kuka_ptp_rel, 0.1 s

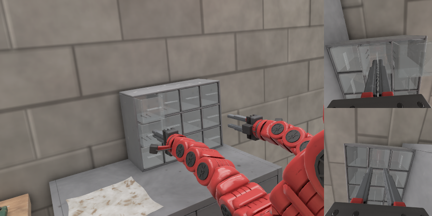R joints 17 4 -15 25 16 -10 -134, 764 -195 155, 100 0 0, 0 0 -100, 27. L joints -3 11 -6 18 -32 -6 -69, 842 95 154, 100 0 -1, 1 0 100, 3. Torso joints 731. Camera 29 454 443, 88 -43 -21, -46 -88 -10

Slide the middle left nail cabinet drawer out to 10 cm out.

L: PTP_REL {A1 -0.52, A2 -0.36, A3 0.25, A4 0.45, A5 0.66, A6 -0.23, A7 -0.38}
L: GRIP(3.3)
